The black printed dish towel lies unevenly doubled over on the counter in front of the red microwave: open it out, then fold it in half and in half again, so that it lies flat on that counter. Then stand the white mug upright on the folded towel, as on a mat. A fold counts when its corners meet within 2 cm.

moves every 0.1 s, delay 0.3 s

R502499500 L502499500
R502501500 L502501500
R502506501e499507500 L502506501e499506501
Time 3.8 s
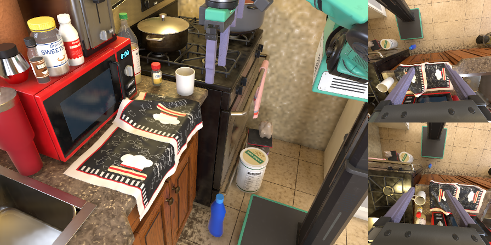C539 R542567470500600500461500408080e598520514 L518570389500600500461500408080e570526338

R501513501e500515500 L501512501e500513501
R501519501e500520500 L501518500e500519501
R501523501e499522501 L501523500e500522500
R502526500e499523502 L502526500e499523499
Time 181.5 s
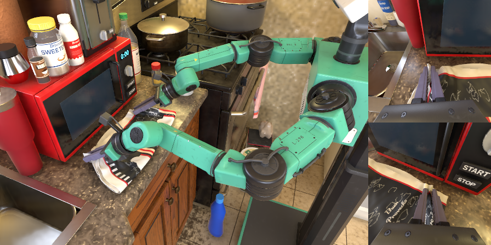C539 R453646457416554497496500600020e570597484 L428640391420557521526500597006e545610349

R502499508
R503499506
R503499503498500500500
R503500502494500500500
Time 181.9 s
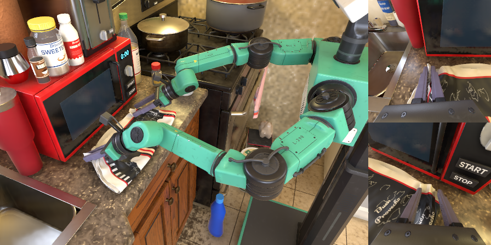C539 R452648461415553499496497600042e570599484 L428640391420557521526500597006e545610349

R503501501491501500500
R502501501490500500497
R502501500493500500496
R503501500496500500497
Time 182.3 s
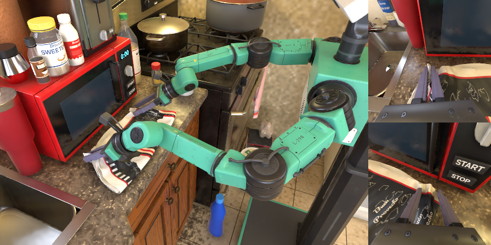C539 R452649462416553496497502600042e570600487 L428640391420557521526500597006e545610349

R503502498
R503502497498500500492
R503503496
R503502496499500499493
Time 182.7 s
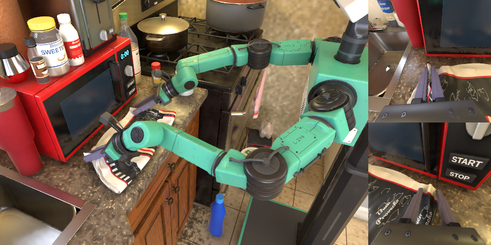C539 R452649462415552491497511599036e570602488 L428640391420557521526500597006e545610349

R504503495
R503502495499500499490
R503502495499499499490
R503502495499500499494
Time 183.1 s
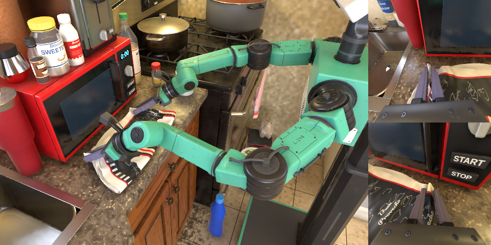C539 R452649461415552491497513599021e570603488 L428640391420557521526500597006e545610349

R504502495500500500494
R504502494500500500494
R503501496
R503501498501499499500
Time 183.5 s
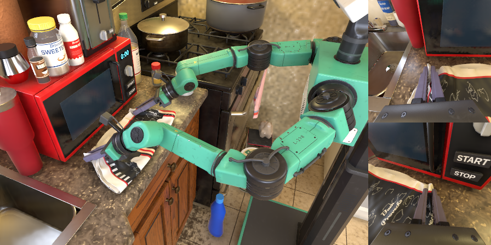C539 R452649459415552490497514599011e570603487 L428640391420557521526500597006e545610349

R503501499503499499500
R503500499504500500490
R503499499504500500500
R503499500504500499500
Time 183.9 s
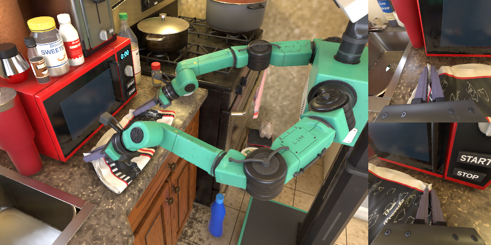C539 R452649458415552490497513599005e570602486 L428640391420557521526500597006e545610349

R504497500504500500500
R505493499503500500500
R506489499503500500500
R508485499503500500500
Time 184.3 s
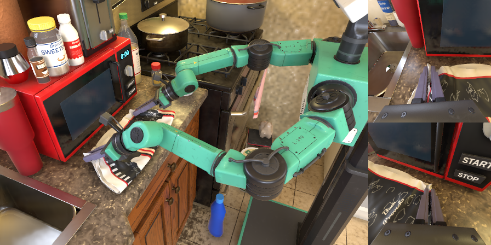C539 R452649457415553494497506600005e570601485 L428640391420557521526500597006e545610349

R509483498503500500500
R510481498503500500500
R508485499503500500500
hold
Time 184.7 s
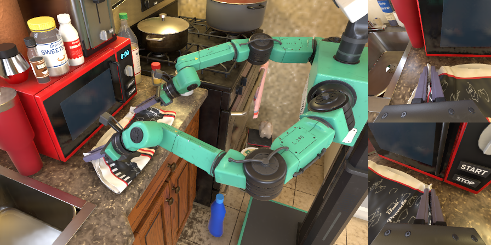C539 R454644457415553496497503600005e570596486 L428640391420557521526500597006e545610349

hold
hold
R502499500
hold
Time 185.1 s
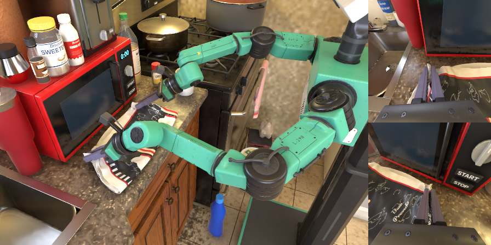C539 R456640456415553498497500600004e570591488 L428640391420557521526500597006e545610349

R504494499e501495499 L504494500500500501500
R509482498499499503500e502482505 L509482498500500503500
R515472496499499505500 L514471495501500505500
R520469495500500505500 L518468493501500506500
R522469494500500505500 L520469493501500506500
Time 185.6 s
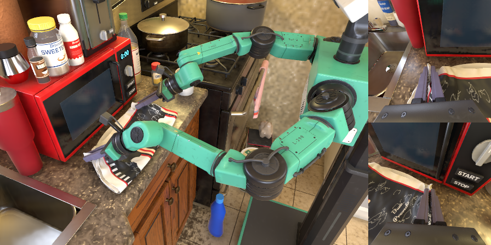C539 R456639456415553497497500600004e570590488 L428640391420556521526500597006e545609349

R523472493500500506500 L522471492501500507500
R525474492500500507500 L524473491502500507500
R527475491500500507500 L527475490502500507500
R529476490500501507500 L528476490502500507500
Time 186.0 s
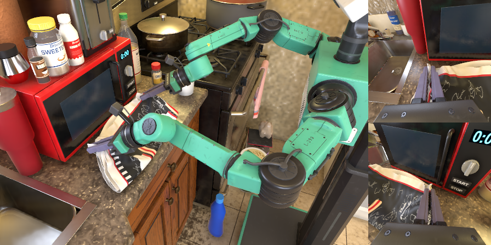C539 R462627453411546496496500600004e574576492 L435627388416549522525501597006e552605341

R528479490500501507500 L528479490502501507500
R527482491500500507500 L526482491501501507500
R525483491500500506500 L524484491501500506500
R521484493500500505500e508489500 L522485492502500505500
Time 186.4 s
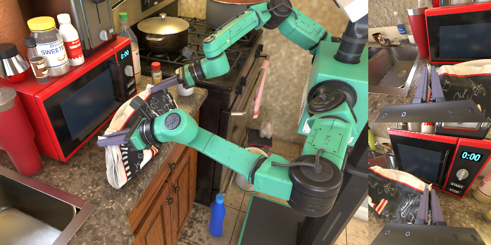C539 R473616449407536496496500600004e580565495 L446616383411539523525501597006e563597332

R516485495500500505500e507490498 L517485494501501504500
R511486497500500504500 L511485496501501503500
R507486498500500503500 L507485498501500503500
R505487499500500502500 L504487499
